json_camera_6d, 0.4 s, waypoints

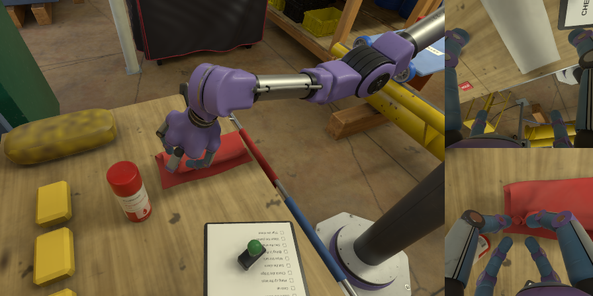R -112 21 680, -37 48 80, 83 55 6, 40, tips 0 -30 179, 30 0 179, 0 29 179, -30 0 179. L 254 387 259, 4 73 68, -66 -49 57, 195, tips 0 110 179, 110 0 179, 0 -110 179, -110 0 179. Camera 616, 4 -66 -75
{"right": {"position": [-0.112, 0.021, 0.680], "rotation": [0.409, -0.686, 0.602, 0.834, 0.549, 0.059], "gripper": 0.040, "thumb": [0.000, -0.030, 0.179], "index": [0.030, 0.000, 0.179], "middle": [0.000, 0.029, 0.179], "ring": [-0.030, 0.000, 0.179]}, "left": {"position": [0.254, 0.387, 0.259], "rotation": [-0.750, 0.472, -0.464, -0.660, -0.491, 0.568], "gripper": 0.195, "thumb": [0.000, 0.110, 0.179], "index": [0.110, 0.000, 0.179], "middle": [0.000, -0.110, 0.179], "ring": [-0.110, 0.000, 0.179]}}

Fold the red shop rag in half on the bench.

{"right": {"position": [-0.107, -0.010, 0.697], "rotation": [0.349, -0.552, 0.757, 0.891, 0.445, -0.086], "gripper": 0.040, "thumb": [0.000, -0.030, 0.179], "index": [0.030, 0.000, 0.179], "middle": [0.000, 0.030, 0.179], "ring": [-0.030, 0.000, 0.179]}, "left": {"position": [0.254, 0.386, 0.259], "rotation": [-0.750, 0.472, -0.464, -0.660, -0.491, 0.568], "gripper": 0.195, "thumb": [0.000, 0.110, 0.179], "index": [0.110, 0.000, 0.179], "middle": [0.000, -0.110, 0.179], "ring": [-0.110, 0.000, 0.179]}}
